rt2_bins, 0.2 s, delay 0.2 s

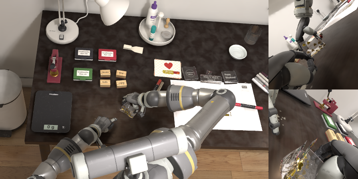R 519 -405 773, 3 0 -100, 99 10 3, 49, tips 12 9 105, 17 71 106, 3 71 105, -11 69 102, -23 71 92. L 519 -258 763, 6 -37 -93, -16 91 -38, 0, tips 27 -66 80, 24 -92 102, 5 -33 54, -8 -32 50, -18 -32 46. Camera -20 426 2360, 31 -48 -82, -72 -68 12

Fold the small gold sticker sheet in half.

0 129 128 131 130 106 128 72 128 125 128 128 128 128 128 130 128 128 131 128 128 130 128 128 128 128 128 128 128 255 128 128 128 128 128 128 128 128 128 128 128 128 128 128 128
